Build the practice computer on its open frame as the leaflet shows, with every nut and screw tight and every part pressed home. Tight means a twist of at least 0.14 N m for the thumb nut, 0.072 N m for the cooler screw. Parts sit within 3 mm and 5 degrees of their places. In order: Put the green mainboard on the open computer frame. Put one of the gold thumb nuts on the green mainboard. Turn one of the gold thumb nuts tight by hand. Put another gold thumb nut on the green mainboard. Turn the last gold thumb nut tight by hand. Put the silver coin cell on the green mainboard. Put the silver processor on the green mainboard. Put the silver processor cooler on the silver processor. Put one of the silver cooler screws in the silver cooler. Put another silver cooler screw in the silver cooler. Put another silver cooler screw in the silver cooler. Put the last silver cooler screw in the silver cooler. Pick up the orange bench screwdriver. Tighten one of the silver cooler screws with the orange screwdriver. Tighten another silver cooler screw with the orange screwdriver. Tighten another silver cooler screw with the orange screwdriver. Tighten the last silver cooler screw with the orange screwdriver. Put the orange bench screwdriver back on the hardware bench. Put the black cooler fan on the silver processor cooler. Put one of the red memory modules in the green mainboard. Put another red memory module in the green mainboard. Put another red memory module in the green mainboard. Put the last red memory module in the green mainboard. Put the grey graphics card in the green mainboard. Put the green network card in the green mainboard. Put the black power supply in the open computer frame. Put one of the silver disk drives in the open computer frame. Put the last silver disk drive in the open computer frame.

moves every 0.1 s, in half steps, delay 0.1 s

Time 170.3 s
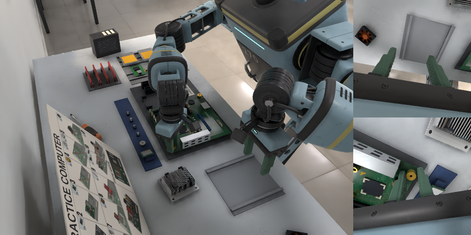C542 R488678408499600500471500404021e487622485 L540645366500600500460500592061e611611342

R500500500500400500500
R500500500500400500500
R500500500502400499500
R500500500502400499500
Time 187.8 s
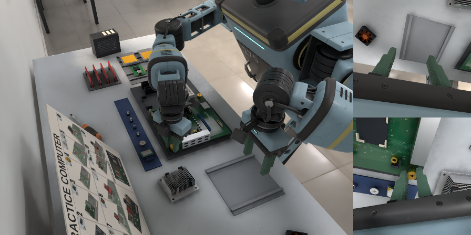C542 R488678408500600500563500422017e487621485 L540645366500600500460500592061e611611342

R498500501500600500500
R501500502500600500500
R500500500498598501500
R500500500498600501500
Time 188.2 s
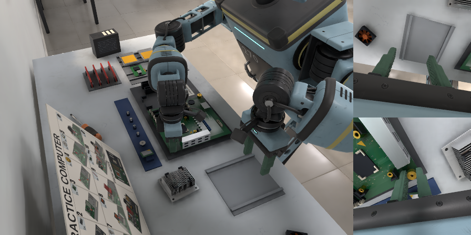C542 R488678408499600500493500400017e487622485 L540645366500600500460500592061e611611342

R500500500498600501500
R499500498500600500500
R499500498500600500500
R499500498498600501500
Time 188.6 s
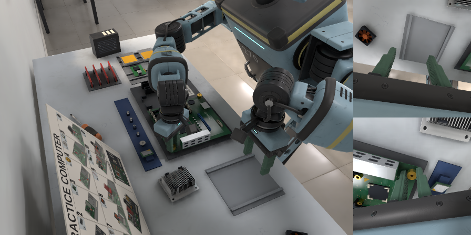C542 R488678409499600501426500433017e488623485 L540645366500600500460500592061e611611342

R499500498498600501500
R498500497498598501500
R498500497498598501500
R496500498498600501500
